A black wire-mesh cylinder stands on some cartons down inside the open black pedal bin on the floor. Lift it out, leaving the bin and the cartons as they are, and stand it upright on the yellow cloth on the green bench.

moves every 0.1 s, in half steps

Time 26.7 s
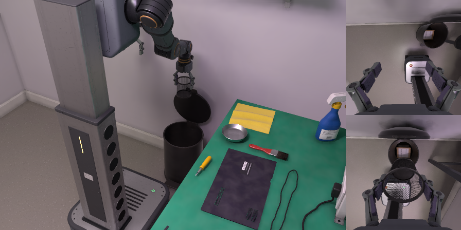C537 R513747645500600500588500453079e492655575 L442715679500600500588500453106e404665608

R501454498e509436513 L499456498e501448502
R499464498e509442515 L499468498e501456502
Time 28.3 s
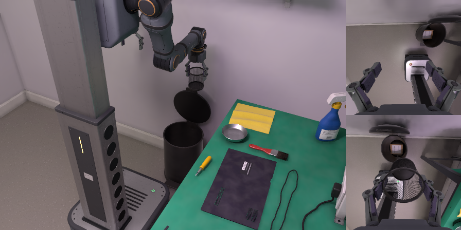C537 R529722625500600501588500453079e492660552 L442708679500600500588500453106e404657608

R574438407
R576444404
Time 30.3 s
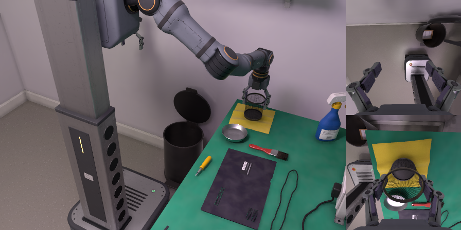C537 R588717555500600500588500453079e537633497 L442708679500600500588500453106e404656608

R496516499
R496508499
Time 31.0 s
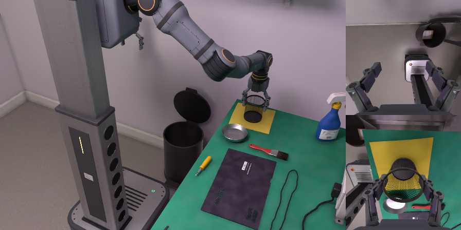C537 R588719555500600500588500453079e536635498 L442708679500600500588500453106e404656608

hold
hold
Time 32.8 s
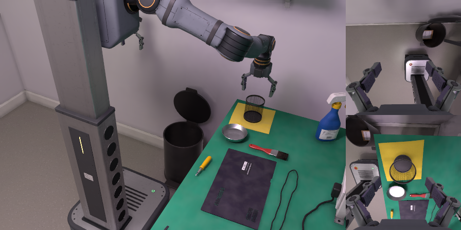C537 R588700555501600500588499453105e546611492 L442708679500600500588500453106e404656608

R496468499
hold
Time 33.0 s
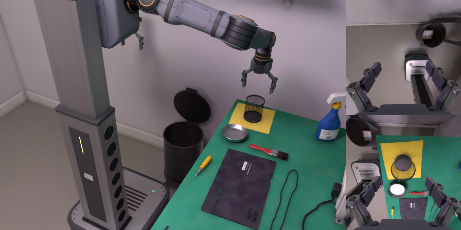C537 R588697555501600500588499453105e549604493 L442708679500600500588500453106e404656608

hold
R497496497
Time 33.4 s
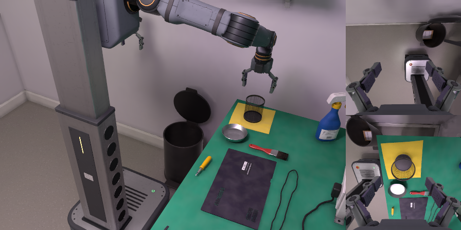C537 R588697555500600500588500453105e549603493 L442708679500600500588500453106e404656608

hold
hold
hold
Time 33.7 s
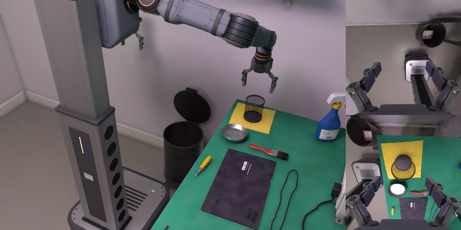C537 R588697555500600500588500453105e549603493 L442708679500600500588500453106e404656608

R493494496
hold
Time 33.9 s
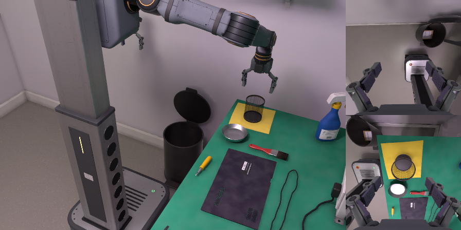C537 R588696555500600500588500453105e549603493 L442708679500600500588500453106e404656608

hold
hold
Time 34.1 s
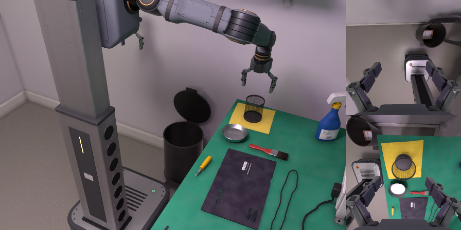C537 R587696555500600500588500453105e550601494 L442708679500600500588500453106e404656608

hold
hold
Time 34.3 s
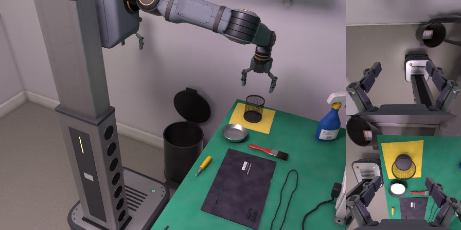C537 R587696555500600500588500453105e550601494 L442708679500600500588500453106e404656608

hold
hold
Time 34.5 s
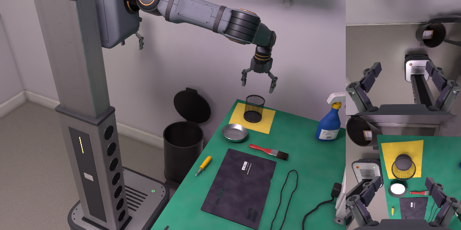C537 R587696555500600500588500453105e550601494 L442708679500600500588500453106e404656608

hold
hold
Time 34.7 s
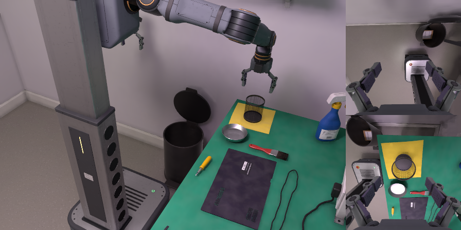C537 R587696555500600500588500453105e550601494 L442708679500600500588500453106e404656608

done
